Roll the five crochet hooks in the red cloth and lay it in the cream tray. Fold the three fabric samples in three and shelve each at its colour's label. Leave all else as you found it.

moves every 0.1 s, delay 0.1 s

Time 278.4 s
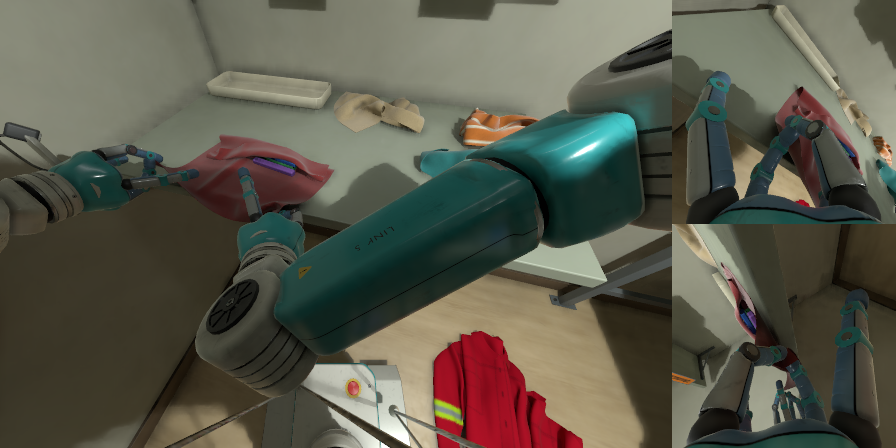C551 R474564307479543588412532464000t500495619i583500619m500507621r419500620e548510280 L420557330526536590510407535000t500511626i575500622m500512610r425500622e422540212 E500552

R499482501500498490500 L501493502498501500500t500465472m500516485
R499483501500497490500 L501492503498501501500m500517484
R500483500500497489500 L502492504498501501500
R501483502500497488500e495484509 L503490504498502501500m500518482
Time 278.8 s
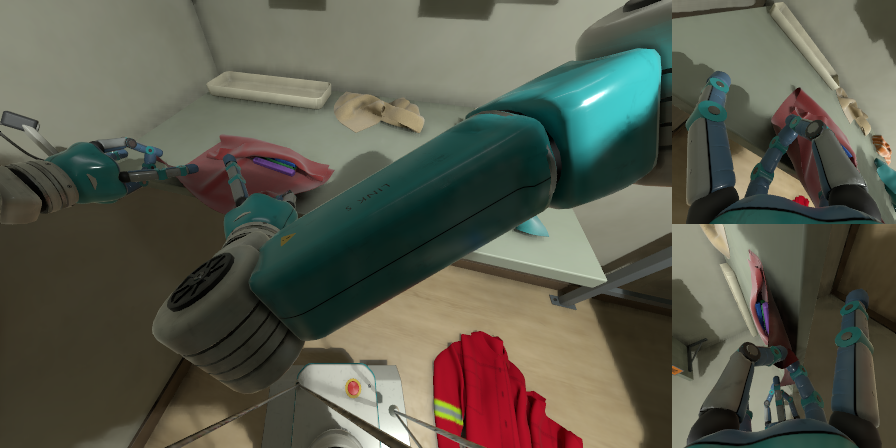C551 R474557307482546587420545460000t500495619i583500619m500507621r419500620e547505283 L420555331527539588511408538000t500512626i575500622m500510612r425500622e422540214 E500552

R501484503500496488500e495482510 L503489505498502501500m500519481
R501485504500495489500 L503487506498501500500
R503486507500495489500 L503486507498501500500
R504487509500496488500 L504485508498501501500
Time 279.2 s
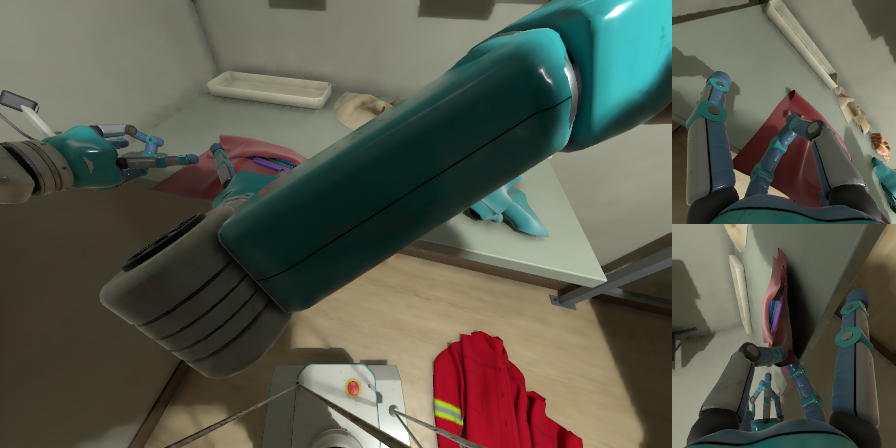C551 R474551309485549586432558455000t500496619i583500619m500507621r419500620e545498287 L422551334528542586512409540000t500512626i575500622m500509613r425500622e422540218 E500552

R504488509500496489500 L504486509498501501500m500520480
R504488509500496490500 L505486509498501500500
R505488510499497490500 L505487509498501501500m500520479
R506489511499497490500 L505488510498501501500
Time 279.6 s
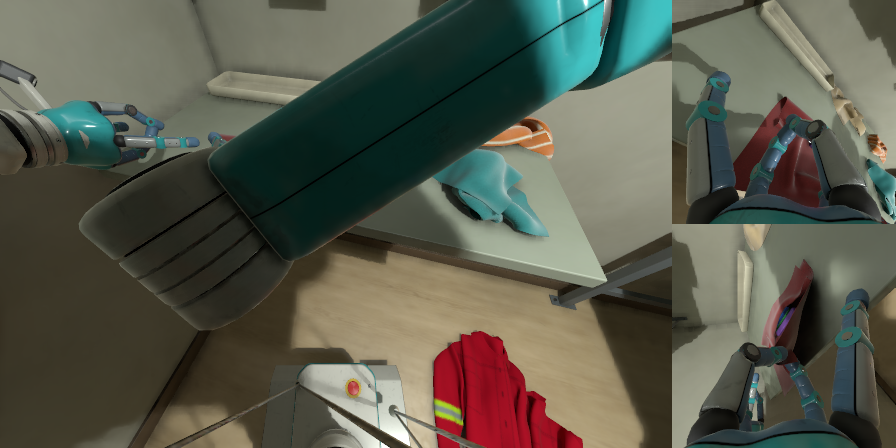C551 R476546313488551585445568451000t500496619i583500619m500507621r419500620e545491291 L424546337529545584514411543000t500512626i575500622m500509614r425500622e422540224 E500552

R506490512499497491500 L505490511498501501500
R506491512499497491500 L505491512497501501500
R506492513498497492500 L505491513497501501500
R506492513498498493500 L505492513498501501500e496496517
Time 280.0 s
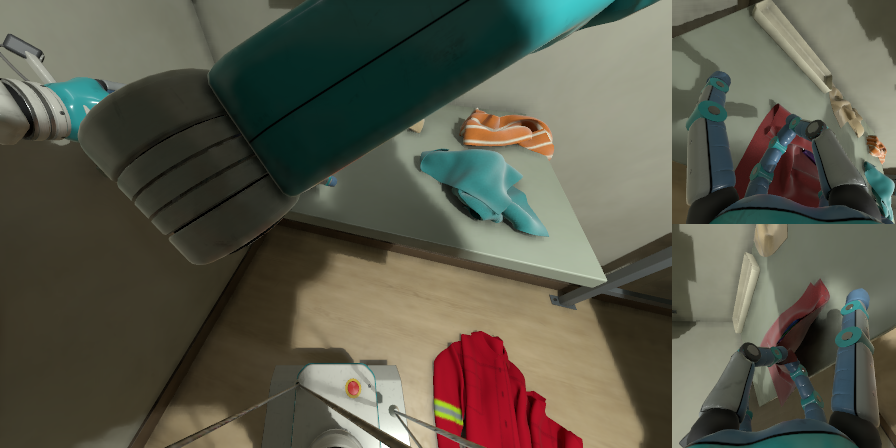C551 R479543318492554584458574448000t500496619i583500619m500507621r419500620e547485294 L426542342530548582516413546000t500512626i575500622m500508614r425500622e422539231 E500552

R506493513499498493500 L506493512498501501500
R506493513499498493500 L506493512497501501500
R506493513499499494500 L506492513497501501500
R506494513499499495500 L506494513498501501500
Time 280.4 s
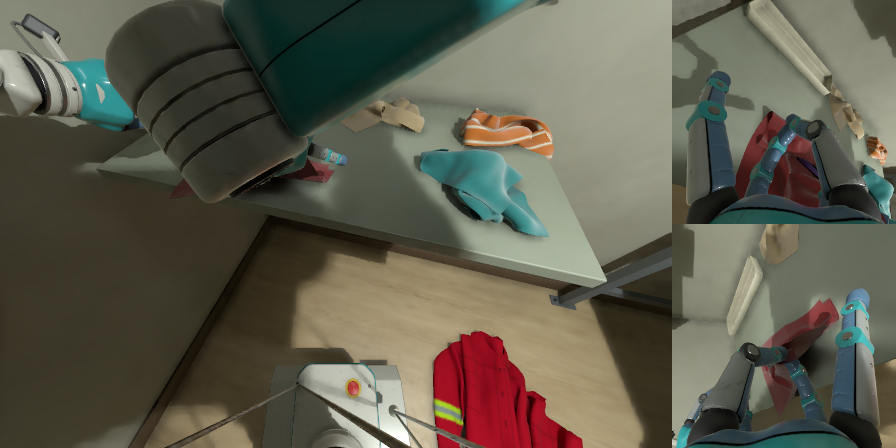C551 R482540324495557582468577445000t500496619i583500619m500507621r419500620e549481296 L428540348530552580518415549000t500512626i575500622m500508614r425500622e421538239 E500552

R506494513499499495500 L506495513498501501500
R505495510499500496500 L506496510
R503497507499500498500 L504497508499500501500
L502498504
